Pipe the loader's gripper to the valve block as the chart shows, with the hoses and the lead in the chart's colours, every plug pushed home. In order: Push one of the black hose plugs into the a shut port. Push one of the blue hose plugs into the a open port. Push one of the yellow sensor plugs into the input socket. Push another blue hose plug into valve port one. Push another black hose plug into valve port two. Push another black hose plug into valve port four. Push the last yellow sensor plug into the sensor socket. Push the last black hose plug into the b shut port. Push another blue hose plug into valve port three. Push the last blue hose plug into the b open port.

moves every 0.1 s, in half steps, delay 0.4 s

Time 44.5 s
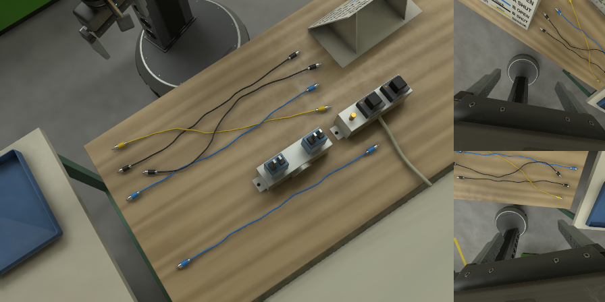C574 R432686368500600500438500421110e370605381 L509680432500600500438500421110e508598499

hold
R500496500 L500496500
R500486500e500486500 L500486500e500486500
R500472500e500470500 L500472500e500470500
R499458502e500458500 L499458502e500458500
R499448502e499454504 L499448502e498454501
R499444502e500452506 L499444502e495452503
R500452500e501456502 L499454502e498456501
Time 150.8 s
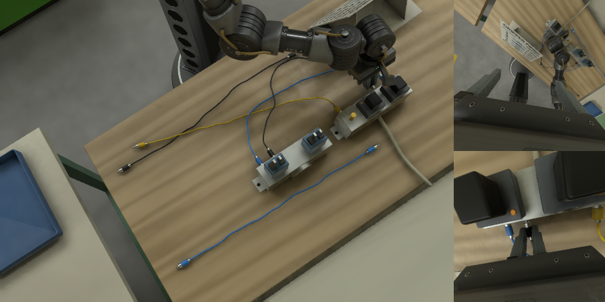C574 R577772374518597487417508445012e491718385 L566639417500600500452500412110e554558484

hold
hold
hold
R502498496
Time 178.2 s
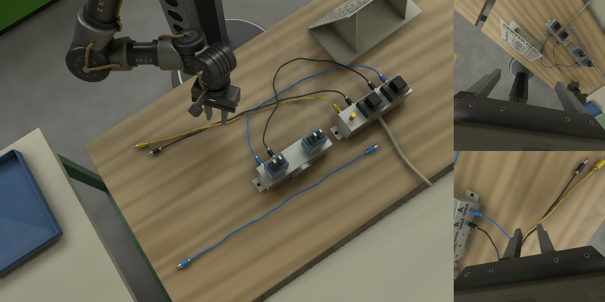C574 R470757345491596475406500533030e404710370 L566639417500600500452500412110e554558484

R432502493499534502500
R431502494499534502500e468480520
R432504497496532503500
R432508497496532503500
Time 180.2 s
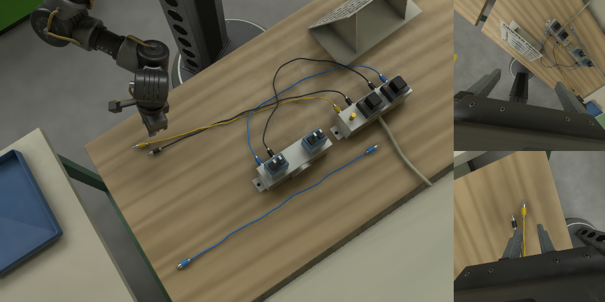C574 R425762341473595486455500589033e386703390 L566639417500600500452500412110e554558484

R481526484499512497500e547540535
R484528487501510498500
R485526490501508498500
R490524493501506498500
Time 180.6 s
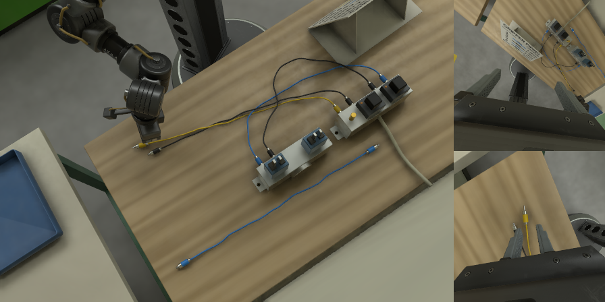C574 R421766337473596490466500594028e392709395 L566639417500600500452500412110e554558484

R494518495
hold
R498502499
hold
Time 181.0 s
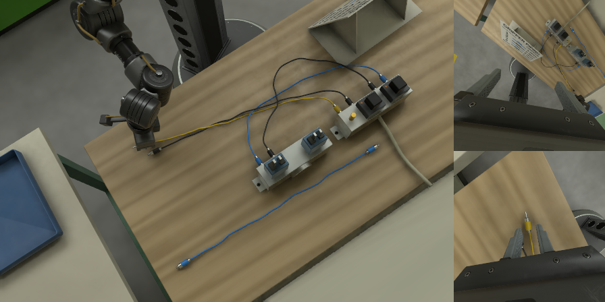C574 R418772335475596493472500596028e402716400 L566639417500600500452500412110e554558484

hold
hold
R500502500
R500506500
R500510500500502500500
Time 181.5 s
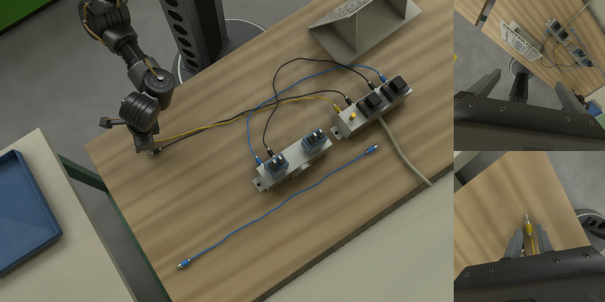C574 R417774334475597493473500596028e405719401 L566639417500600500452500412110e554558484

R500512500
R500512500
R499510502
R498508499
R498508499
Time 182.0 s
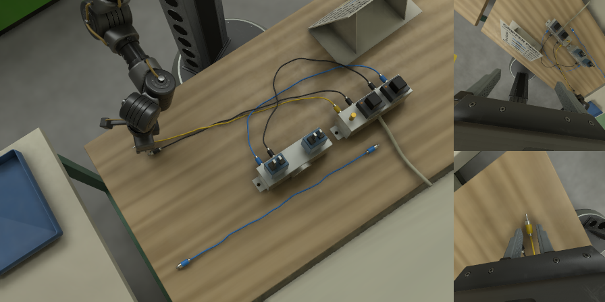C574 R417775334475596493473500596028e407719402 L566639417500600500452500412110e554558484

R500506500
hold
R500502500
hold
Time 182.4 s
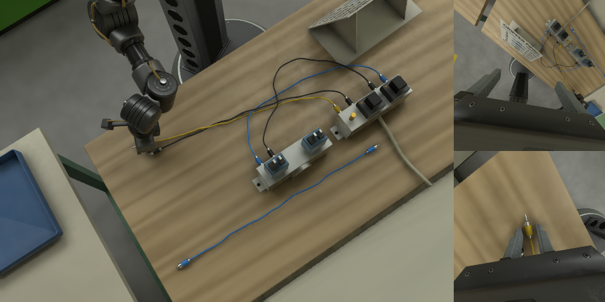C574 R417777334475596493474500597028e410721403 L566639417500600500452500412110e554558484

R499502502
hold
R500500500
hold
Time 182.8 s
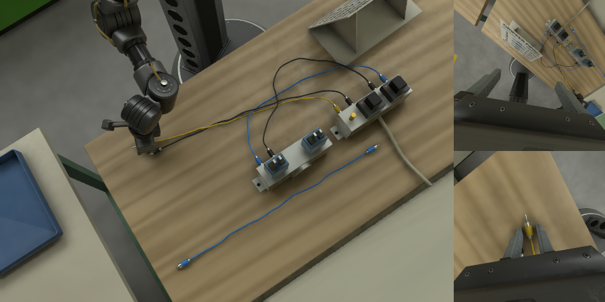C574 R417778334475597493474500597028e412722403 L566639417500600500452500412110e554558484

R500500500500500500472
hold
hold
hold
hold
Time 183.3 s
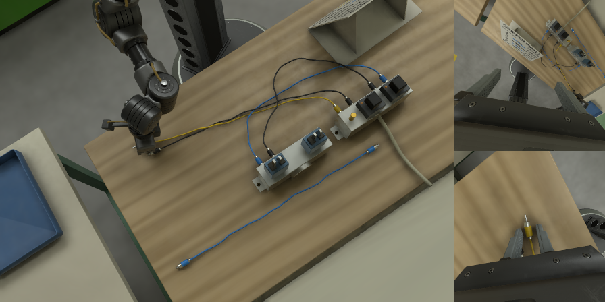C574 R417778334475597493474500597028e412722403 L566639417500600500452500412110e554558484

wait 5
R503488499500498500500
R507474499500496500500
R513464500499490502500
R520462501499486502500
